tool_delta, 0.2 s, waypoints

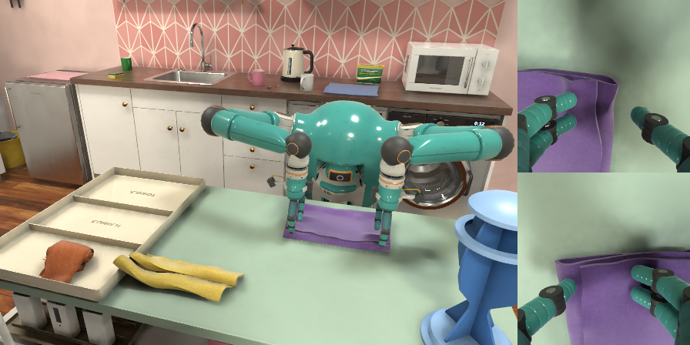R 108 578 945, 0 100 -1, 26 1 97, 53, tips 0 -36 145, 12 35 147, -12 35 147. L 332 553 850, 1 100 3, -25 3 -97, 52, tips 0 35 145, 12 -34 147, -12 -35 146. Base. Camera 1408, 0 41 91, 100 -1 0

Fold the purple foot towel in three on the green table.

R500500500500500500501t500500500i500500501m500500500 L500501513500500500501t500500500i500500500m500499500 B500500500
